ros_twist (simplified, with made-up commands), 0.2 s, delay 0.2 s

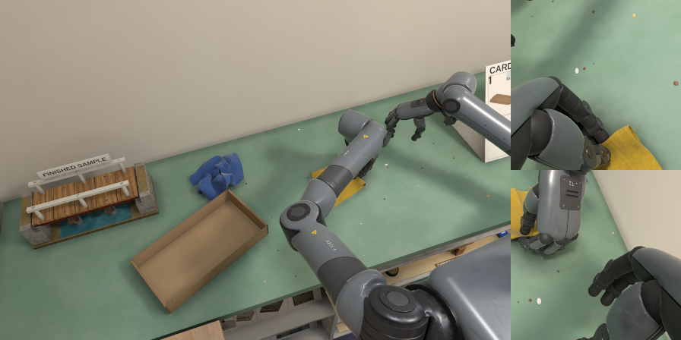R 612 -235 95, 0 0 -100, 70 71 0, 50, tips 17 14 124, 27 80 125, 6 80 125, -16 80 121. L 585 -66 20, -7 34 -94, -21 91 35, 2, tips 17 -38 124, 24 -57 125, 6 -57 125, -13 -57 121. Camera -50 464 1027, 60 -19 -77, -38 -92 -7

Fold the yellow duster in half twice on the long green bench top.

right_twist: {linear: {x: 0.000, y: 0.000, z: 0.000}, angular: {x: 0.00, y: 0.00, z: 0.00}}
right_gripper: {position: 0.050}
right_thumb: {thumb_x: 0.000, thumb_y: 0.000, thumb_z: 0.000}
right_index: {index_x: 0.000, index_y: 0.000, index_z: 0.000}
right_middle: {middle_x: 0.000, middle_y: 0.000, middle_z: 0.000}
right_ring: {ring_x: 0.000, ring_y: 0.000, ring_z: 0.000}
left_twist: {linear: {x: -0.001, y: -0.013, z: -0.004}, angular: {x: 0.11, y: 0.02, z: 0.00}}
left_gripper: {position: 0.000}
left_thumb: {thumb_x: 0.000, thumb_y: -0.008, thumb_z: -0.002}
left_index: {index_x: -0.001, index_y: 0.014, index_z: -0.004}
left_middle: {middle_x: 0.000, middle_y: 0.015, middle_z: 0.001}
left_ring: {ring_x: 0.001, ring_y: 0.017, ring_z: 0.000}
